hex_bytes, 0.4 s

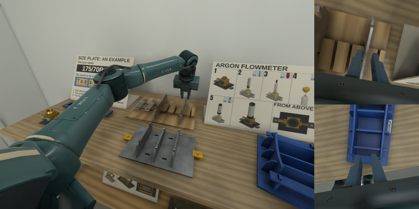R 378 192 166, 11 93 35, 95 0 -31, 20. L 146 269 583, 13 92 37, 95 -1 -32, 20. Base. Head 34 28. Camera 367, 0 48 88, 100 0 0

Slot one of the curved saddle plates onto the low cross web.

800800800800800800D197627FF972800800800D1B800800800800800
